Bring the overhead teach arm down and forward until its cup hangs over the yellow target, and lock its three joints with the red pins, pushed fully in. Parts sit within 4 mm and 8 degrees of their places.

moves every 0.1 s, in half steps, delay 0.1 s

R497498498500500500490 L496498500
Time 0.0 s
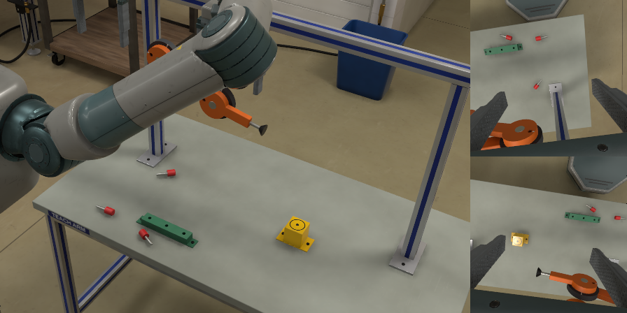C538 R500680544500600500413500550128e499612459 L417691612500600500413500550128e339642639

R494500501502502501500
R492506505505506503500
R489516514511512509500
R486526522517518515500
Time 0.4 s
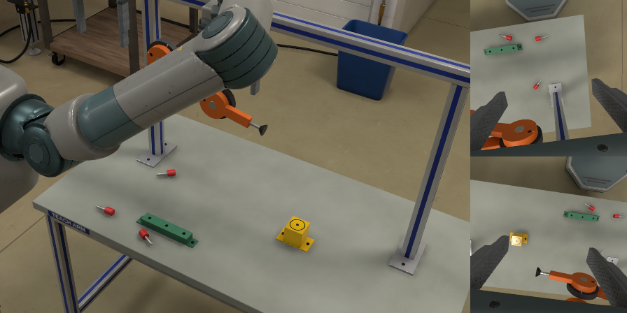C538 R500681545498600503415497552118e500613458 L417691613500600500413500550128e339642639

R484536530522524521500
R483540532526528523500
R482544533529528525500
R480542535530528524500
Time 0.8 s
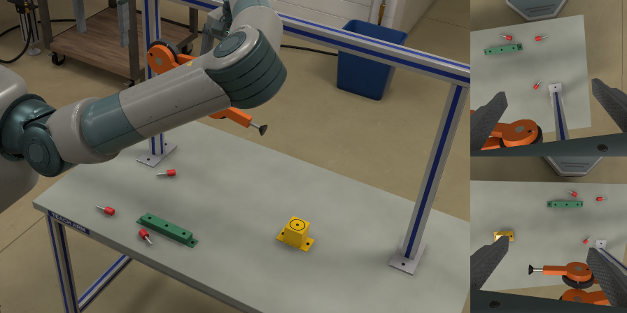C538 R498687550488598515423481562118e503619455 L417691613500600500413500550128e339642639

R481542538530528524500 L497498498
R481542538529530525500
R481540538529530525500
R482540536529528525500
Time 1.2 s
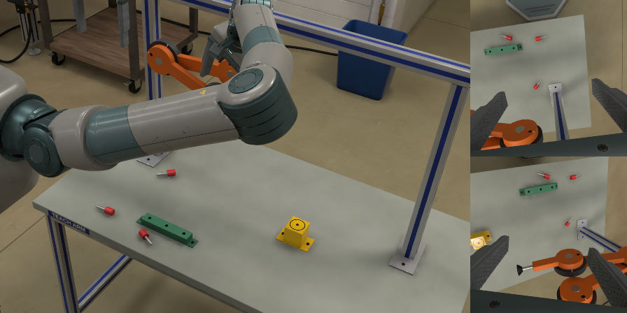C538 R495696557478590537441457569118e510635447 L417691612500600500413500550128e339642639

R484538537530528524500
R485536535532528525500
R485534535532528525500
R484534533529528525500
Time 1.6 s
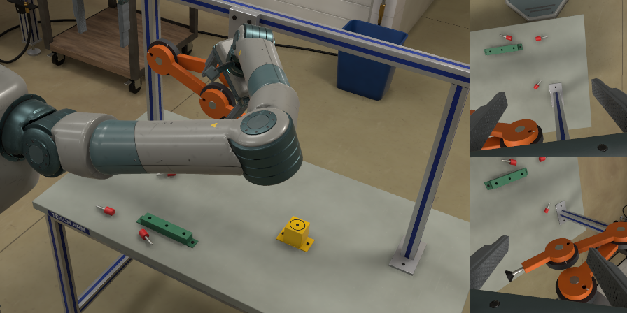C538 R493703564473578556461438568118e513652441 L418691612500600500413500550128e339642639

R485532535529528525500
R487532536529528525500
R485532535531528526500
R486532534531526526500
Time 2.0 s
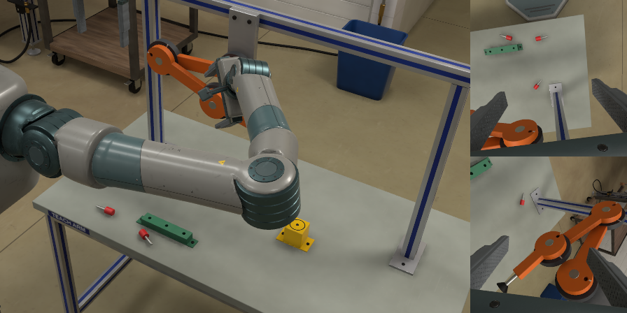C538 R491709570473563573482422560118e515672436 L417691612500600500413500550128e339642640

R488532535531526526500
R489532533529526525500
R489530533529528525500
R488526530529528525500
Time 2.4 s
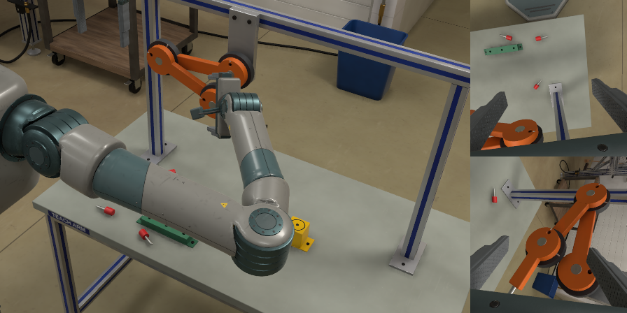C538 R490715577477545586504412547118e512696434 L418691612500600500413500550128e339642639

R489526529531526526500
R491526530531526526500
R494526529530526528500
R493524531528528527500
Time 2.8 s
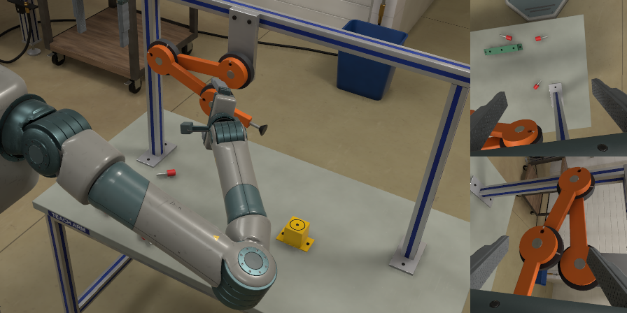C538 R489720582486525596524407528118e504722435 L418691612500600500413500550128e339642639

R494524529528528527500
R494524529528526527500
R496524526528526527500
R497524527527526529500
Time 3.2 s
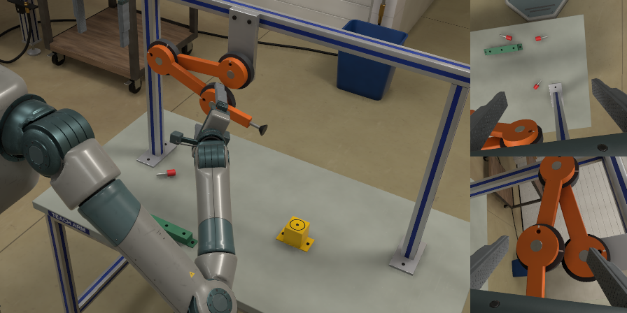C538 R488724587499508600542410508118e485752442 L417691612500600500413500550128e339642639

R499522525529528530500
R499520525529528530500
R497520524527526529500
R495520523527526529500
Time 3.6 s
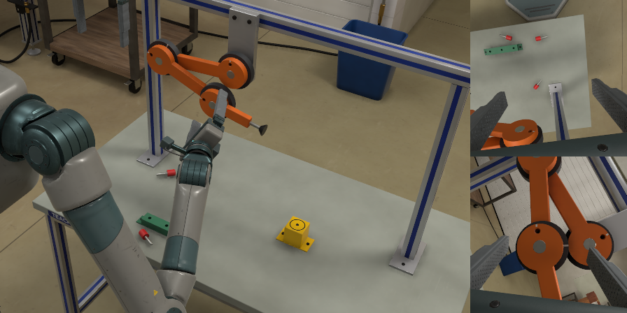C538 R488728591512494599555417488118e465769450 L418691612500600500413500550128e339642639

R497518524525526528500
R500516526524524527500
R504510531518520521500e376538592
R513506536514514516500e416524589
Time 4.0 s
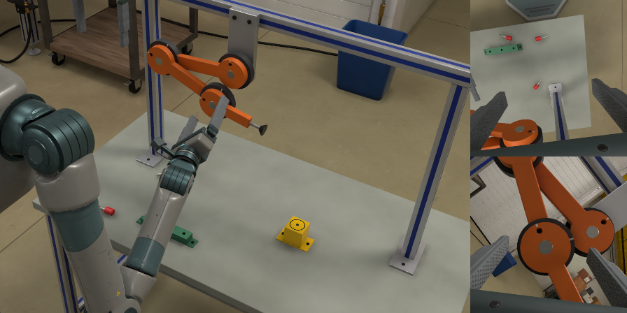C538 R488731595528483594564430468118e438782463 L417691612500600500413500550128e340642639

R515500536e453514575
R514500530e486506553
R509496520e500502533
Re504500517
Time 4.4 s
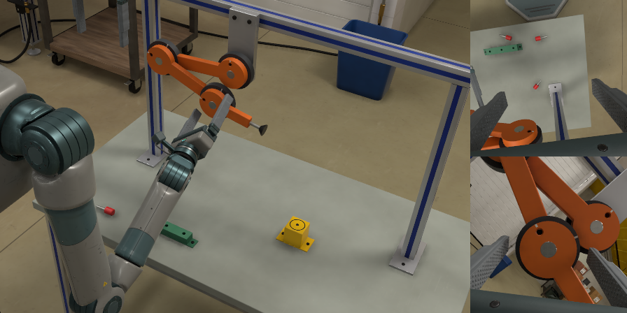C538 R491732602534480592566435462118e428785476 L417691613500600500413500550128e340642639

hold
hold
hold
hold
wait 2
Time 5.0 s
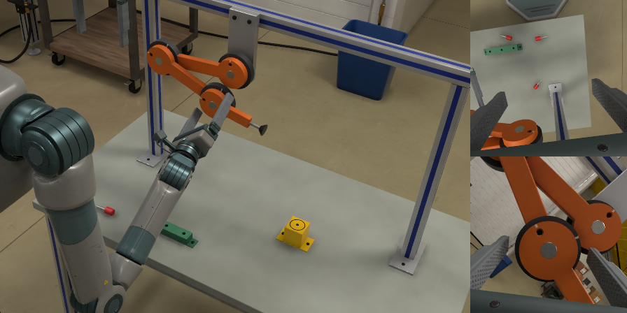C538 R491731602534480592566435462118e428785477 L417691613500600500413500550128e339642639

R498496496
hold
hold
R497498498
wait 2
R498498499500500500460 L497498498500500500460
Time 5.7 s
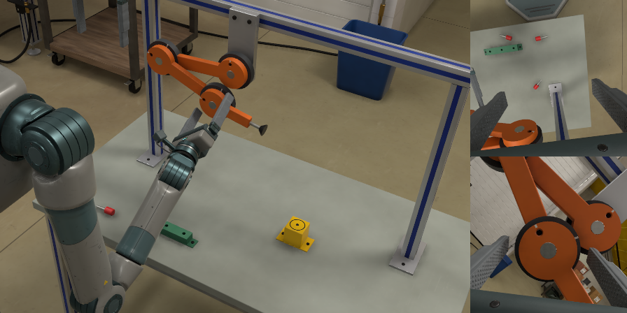C538 R491731602534480592566435462118e428785477 L417691613500600500413500550128e339642639

R498498499500500500460 L497498498500500500460
R498498499500500500460 L497498498500500500460
R498498499500500500485 L498498499500500500460
L499498497500500500460
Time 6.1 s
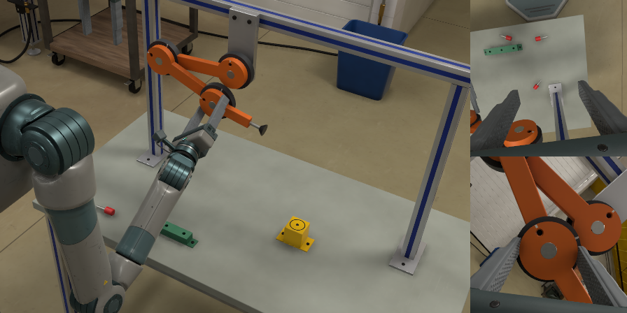C538 R491731602534480592566435462083e428785477 L417691613500600500413500550088e339642639

L499500497500500500471
hold
hold
hold
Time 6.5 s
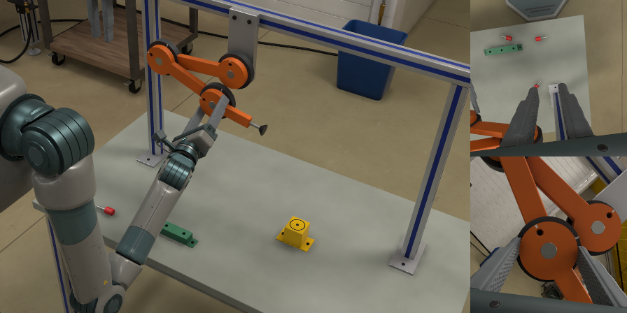C538 R491731602534480592566435462084e428785477 L417691612500600500413500550030e340642639

R498496499502500504500 L499506494500498500500
R498496499506500509500 L502520489499494502500
R498496499512500519500 L507548481497488505500
R498496499517500529500 L515578472496482507500
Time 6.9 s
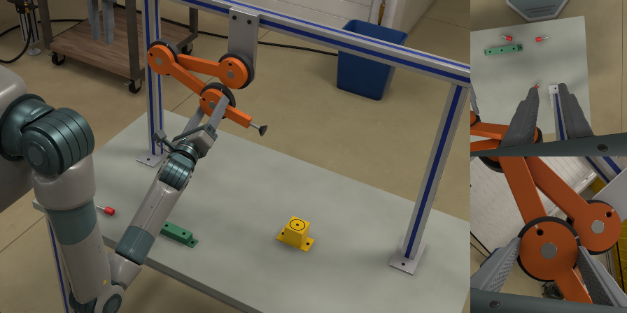C538 R491731602534480592569439461084e426785478 L418694611499600499412499547030e341644640

R498496499522500537500 L521602463495476508500
R498496499524500541500 L521616454495474508500
R501500498524500541500 L519622451495472508500e546562503
R504502498524500541500 L522626450494470506500e545566500
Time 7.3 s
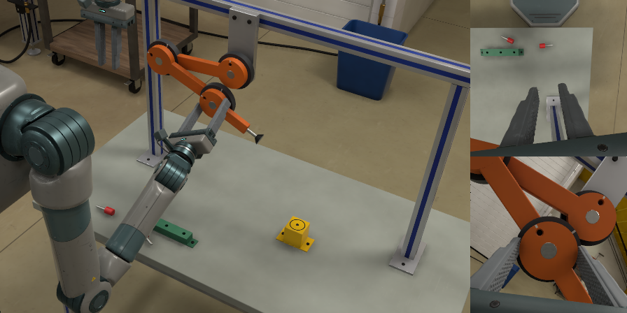C538 R491731602539477589580460455084e417786483 L422713605494600495406495534030e348653640

R508510495526502542500 L524628451494470506500e540570499
R517522492525502544500 L525630452495470504500e539576498
R526534485525502544500 L525626452496470502500
R539544479525502544500 L528624451497470501500
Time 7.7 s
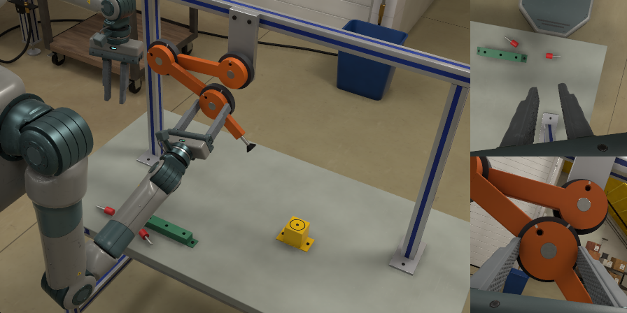C538 R491733602544473586586486451084e408785488 L425735597492599491402493516030e356665640

R551556471522502544500 L530624448497470501500
R561560463522502544500 L534622446497470501500
R570562456521504546500 L533622447498468499500
R575562452521506546500e504500486 L529620450498468496500
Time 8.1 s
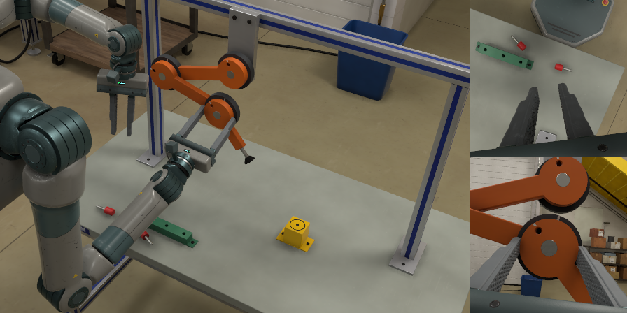C538 R497741599549473583587513453083e409785484 L430757589493599488400493498030e362679637

R585564447524506545500e520502479 L527620449498468496500
R594566443523506543500e542502467 L527622449499466494500
R609568436522506540500e567498453 L528626447500466496500
R621568432519506538500e601490429 L528626447500464496500
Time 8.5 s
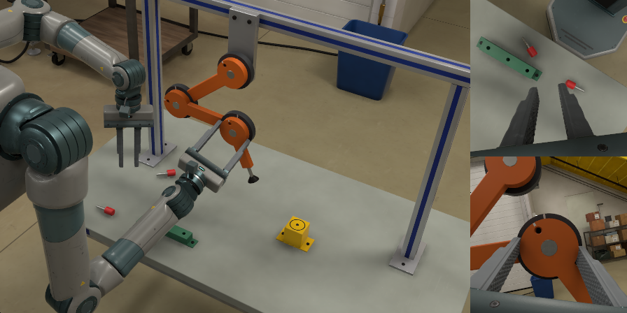C538 R509752592555475580581539457083e418786475 L434778581498599486402495479030e367694634

R628564427516506531500e637476406 L527626449500464496500
R631558422512506526500e654460398 L528628451501464494500
R635550419509506520500 L527624453503464492500
R639540417508506514500 L524618454503464492500
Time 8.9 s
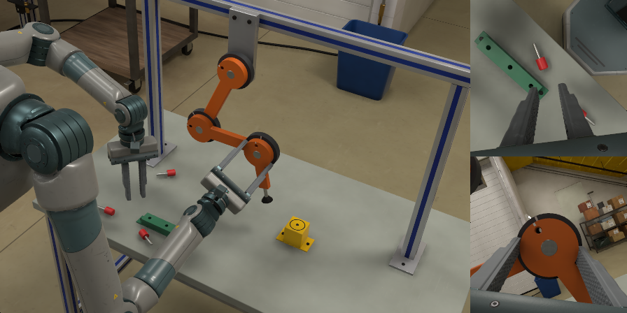C538 R527762581558478578574554460083e446779455 L439800572503599486409497458030e370710628

R636532418506506513500 L519598458503468495500
R633526420506506513500 L517574466503476495500
R617518429504506512500 L511546479502486497500
R595514442503506511500
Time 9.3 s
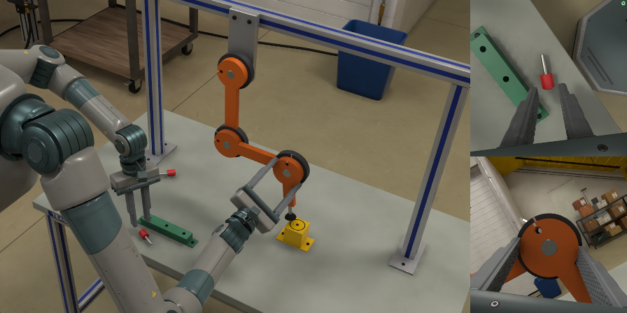C538 R547766570560479577570562463083e468765444 L442814566508599489417500445030e372721621

R568508460502508508500
R543506473 L501500498
hold
R521504485
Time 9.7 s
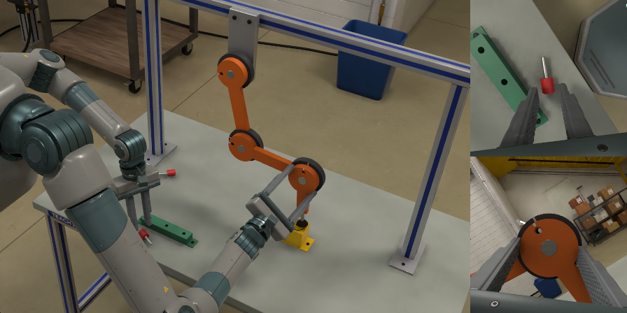C538 R553767567561480577568564464083e472762442 L442815566508599489417500444030e372722621

hold
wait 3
L502498497
hold
hold
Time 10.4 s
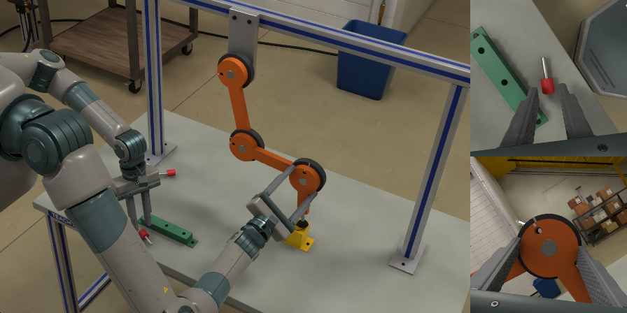C538 R553767566561480577567564463083e472762442 L442815566508599489417500444030e372722621

hold
L502506497
L503516495
L504530493
L504538493
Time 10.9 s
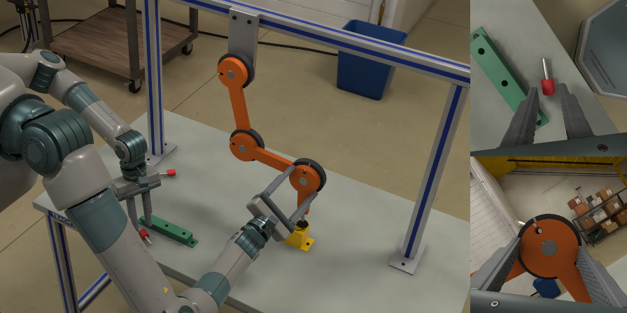C538 R553767566561480577567564463083e472762442 L442817566508599489417500444030e372723620

L503536495
L502528497
L501516498
L501508498
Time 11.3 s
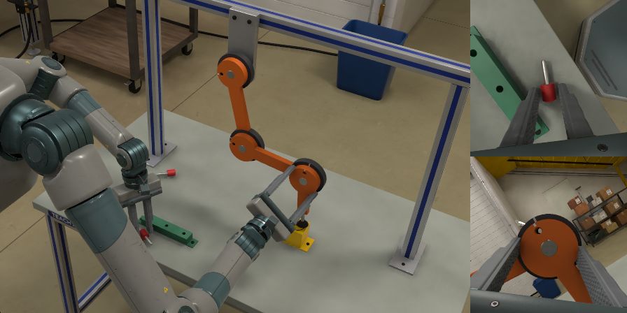C538 R553767566561480577567564463083e472762442 L443823565508599489417500444030e373726618

hold
hold
hold
L501498498500500500470
hold
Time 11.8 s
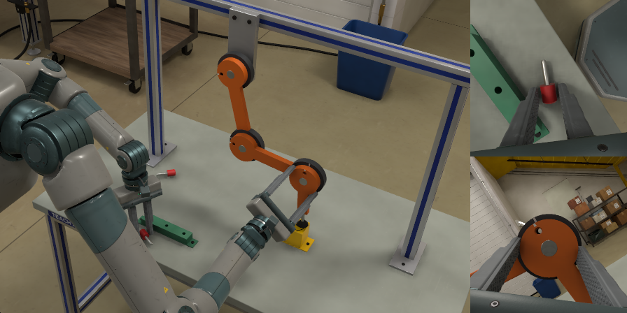C538 R553767566561480577567564463083e472762442 L443823565508599489417500444030e373727618

hold
hold
L498488499
L498468499
R514502490501506506500 L503444502499492502500e504466517
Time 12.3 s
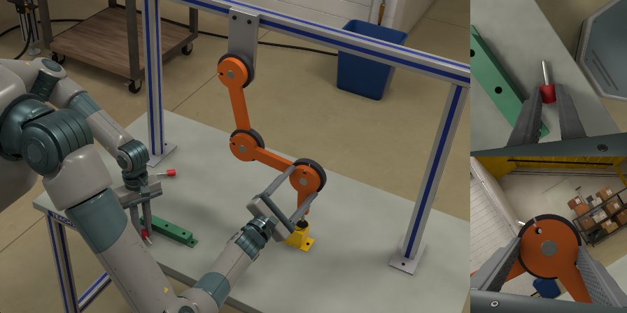C538 R553767566561480577567564463083e472762442 L443823565508599489417500444021e372726618

R513504491506506513500 L513426506496482502500e504458519
R510506492508504517500e475522513 L520420510493474503500
Re478520512 L521428511492472502500
L516446508493476503500
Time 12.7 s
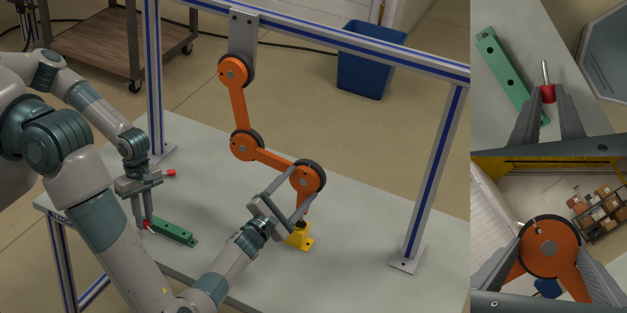C538 R553768566562481576564568465083e471763442 L445812566508599488422499437021e373720621

hold
hold
hold
hold
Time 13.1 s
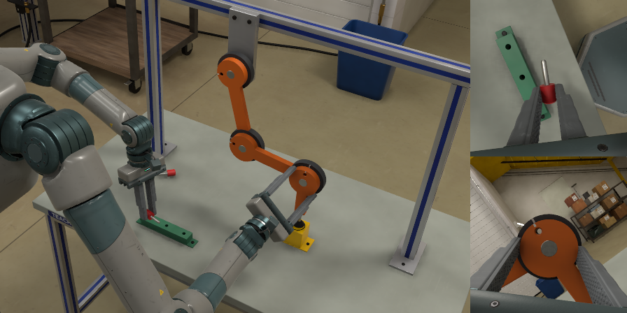C538 R553768566563481576563570465083e469764443 L447806567509599486429496430021e373717622

hold
hold
L498498499
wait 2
R505496496
R500494500
R493490503
R488488504502504501500
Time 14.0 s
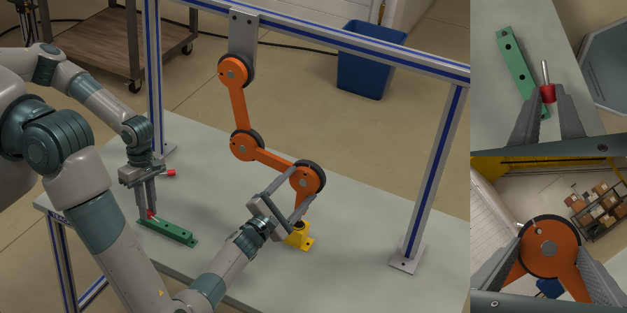C538 R553768566563481576562570465083e469764443 L447806567508599486429496430021e373717622

R483484508 L496498500
R479482511
R478482510500502500500
hold
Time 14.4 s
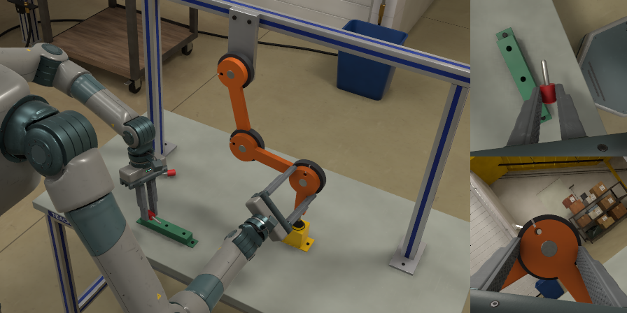C538 R553768566564481574561571465083e466767444 L448806567508599486429496430021e373717623

hold
hold
hold
R481484507
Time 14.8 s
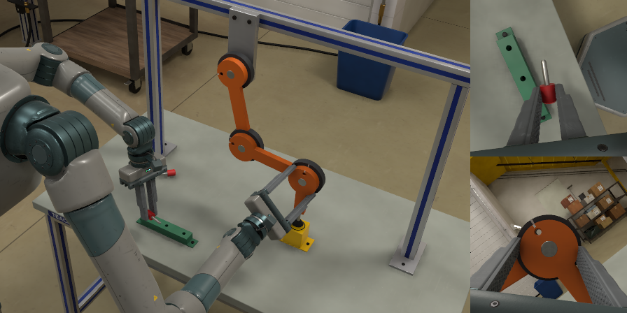C538 R553768567565482574560571464083e463769445 L447806567508599486429496430021e372717623

R485486505
R491486504
R497488501502498501500
R502490497
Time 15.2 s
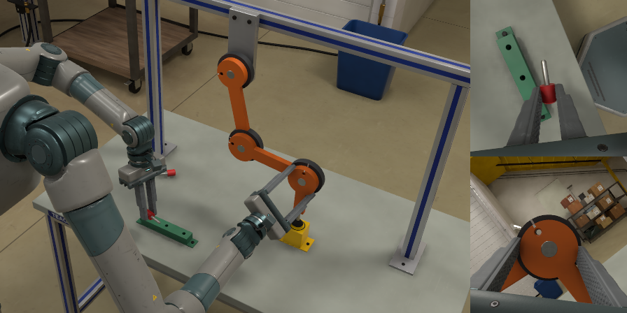C538 R553768567565482574560571464083e464768445 L447806567508599486429496430021e372717623

R508492495
R514494492
R515494491
hold
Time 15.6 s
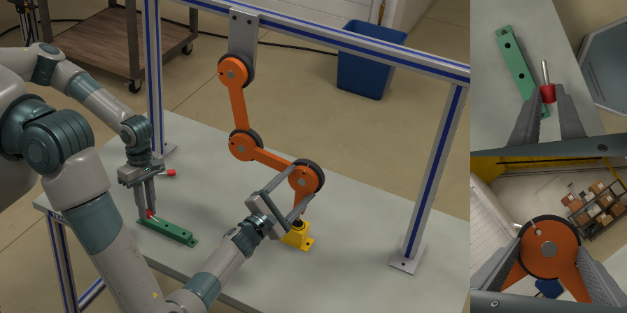C538 R553768567564483575560572465083e465767444 L446806568509599486429496429021e372717623

hold
hold
R517496492503502499500
R518498490503502502500
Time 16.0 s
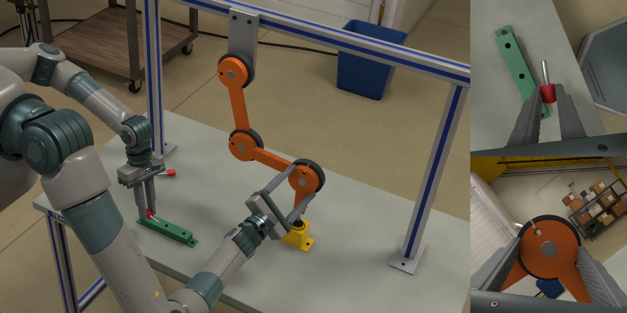C538 R553767567564483575560572465083e467766444 L446806568509599486429496430021e373717622

hold
hold
hold
R518500490502504501535
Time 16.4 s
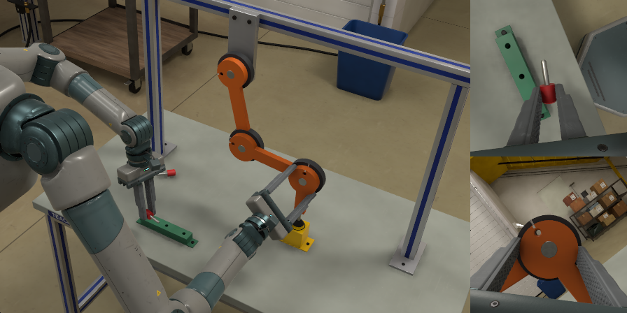C538 R553767566563482575560572466083e468765443 L446806567509599486429496430021e373717622

hold
hold
hold
R490494501 L494494501
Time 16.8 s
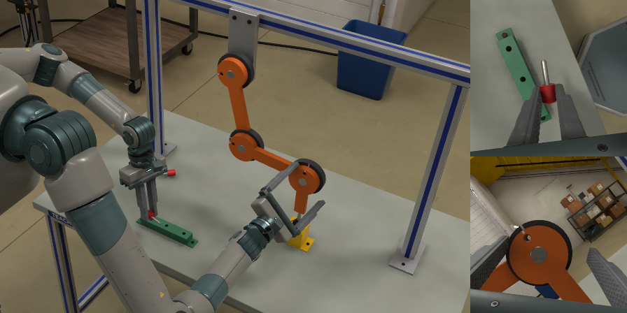C538 R557768565565482574559573465118e469765443 L448806567508599486429496430021e373717622

R484496495 L500486504498494499500
R478498486 L510472506498488499500
R462502478498498499500 L523448512496476500500
R444502477496494495500 L533428516493466500500
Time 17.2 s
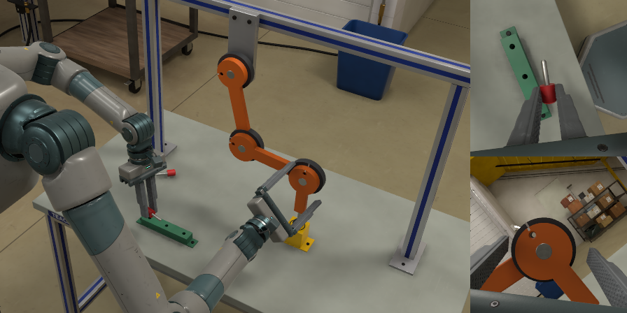C538 R553768563565482574559573465118e466766442 L449802568510598485434495425021e373716623

R424506486489486488500 L539412517490458501500
R412508497483480482500 L542406519490456501500
R406514507478474479500 L544404520490454501500
R403520515476470478500 L544406520488454500500
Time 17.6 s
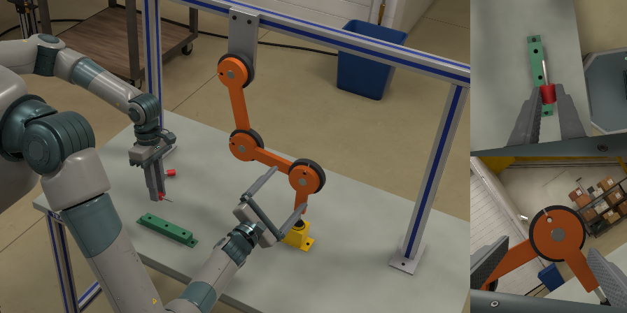C538 R540770562556484582568564466118e466761433 L456787572513598482455490411021e374710625

R403526519474468477500 L541408521488452500500
R402526521475466475500 L539410520488452500500
R404526522475466475500 L537412521489452498500
R408524523474466477500 L535414520489454498500
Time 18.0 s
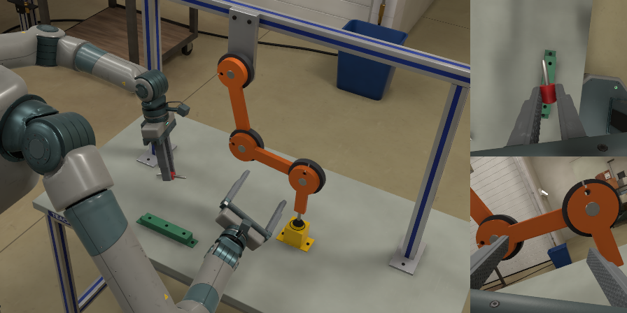C538 R524774566538491592582549471118e474751427 L464772575518596480481484403021e375703627

R410526524474466477500 L532416520489454498500
R410526524474466477500 L532418520489454498500
R410528524474466477500 L532418520489452498500
R411528525474466477500 L534420521489452498500
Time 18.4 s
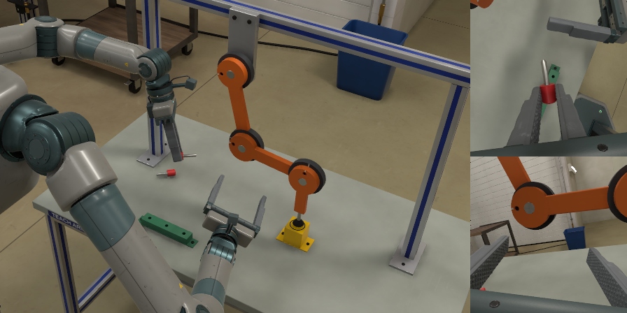C538 R509779570519501598592533482118e483744427 L470758579525595480508477403021e375697628

R412528523474464477500 L532418520488454497500
R414528521474464477500 L534418521488454497500
R415526522474464477500 L531420522488454497500
R417528524474464477500 L531422522489452498500
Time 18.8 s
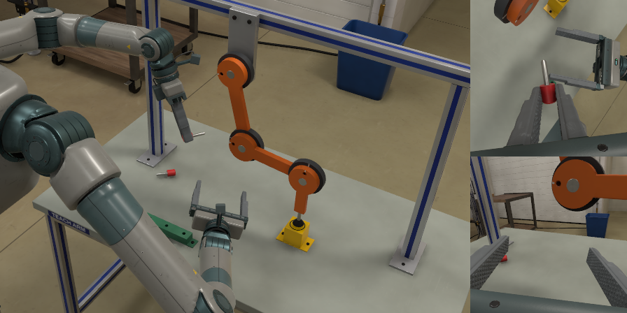C538 R494785574500515599598519498118e491738431 L476744583531593481534470411021e376691628

R417528524474464477500 L528420522489452498500
R417528524474464477500 L528418522489454498500
R418530522473466479500 L528416522488454497500
R419528520475466480500 L529416521488454497500
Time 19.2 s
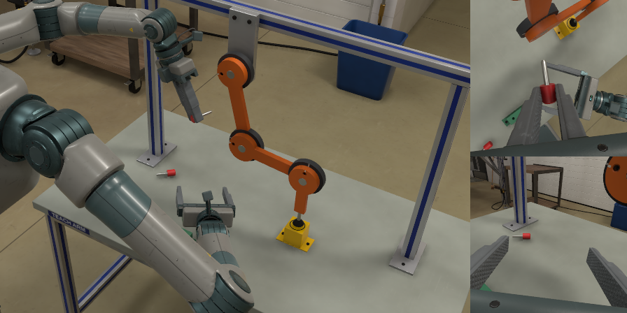C538 R481790579483530594599506516118e499733439 L482731587537592484557464426021e378684628

R418528517474466477500 L530416524490452496500
R418526517474464477500 L528418522490454496500
R416526518474464477500e552466594 L526428526492460497500
R418526517474464477500e547470598 L522442525492468497500
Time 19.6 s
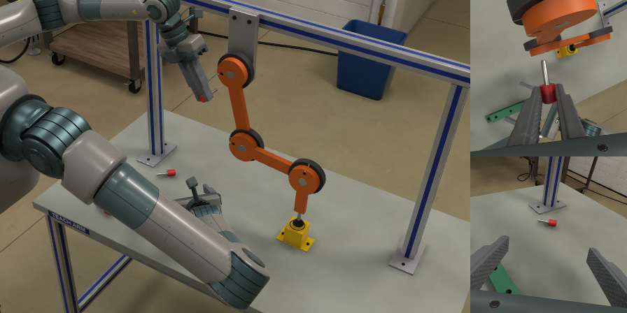C538 R467795582470547583594497535118e507729451 L487717591542590489574460446021e380676626

R418528515474466477500e537480599 L516464527496480500500
R418528515474466477500e526492599 L511480521498490499500
R417528512474466477500 L504490512
R415530511474466477500
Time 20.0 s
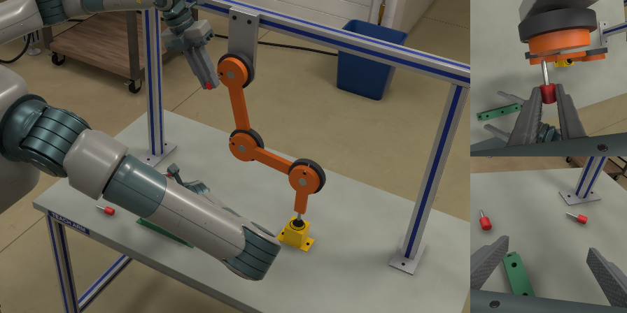C538 R454801585463562569584492553118e512728467 L490713595543590491578458454021e382673625

R412530509472466478500
R413530511472466478500
R414528510472466478500
R414528510473466476500
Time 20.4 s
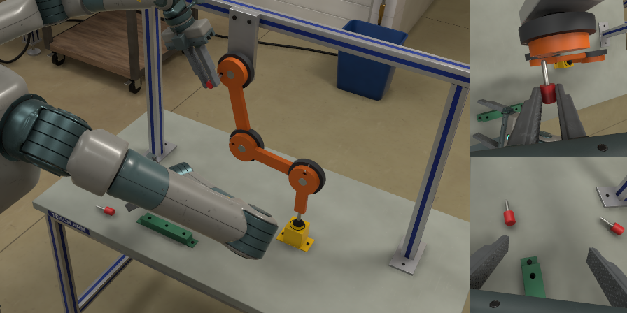C538 R440806587460577550570491570118e511732485 L490713595543590491578458454021e382673625

R413528507473468476500
R411528506473468476500e462520637
R411528503473470479500e456516635
R415524501475472480500
